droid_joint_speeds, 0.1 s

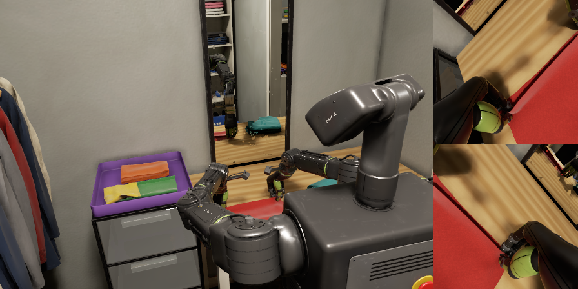R joints 76 -1 -80 17 74 -51 3, 695 -84 816, -15 -4 -99, 95 27 -16, 0, tips 14 42 123, 21 54 125, 4 53 124, -13 50 122, -27 52 110. L joints 72 16 -76 44 61 -57 23, 676 147 816, -16 2 -99, -98 13 16, 0, tips 13 -42 123, 21 -49 125, 2 -47 125, -13 -47 122, -27 -49 110. Torso joints 404. Base. Camera -412 358 1580, 90 -17 -40, -21 -98 -6

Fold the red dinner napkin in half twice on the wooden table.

[-0.03, 0.23, -0.05, 0.45, -0.08, 0.02, 0.26, 1.00, 0.000, 0.000, 0.000, 0.000, 0.000, 0.000, 0.000, 0.000, 0.000, 0.000, 0.000, 0.000, 0.000, 0.000, 0.000, -0.02, 0.07, -0.01, 0.13, -0.08, 0.08, 0.09, 1.00, 0.000, 0.000, 0.000, 0.000, 0.000, 0.000, 0.000, 0.000, 0.000, 0.000, 0.000, 0.000, 0.000, 0.000, 0.000, 0.000, 0.000, 0.000, 0.00]
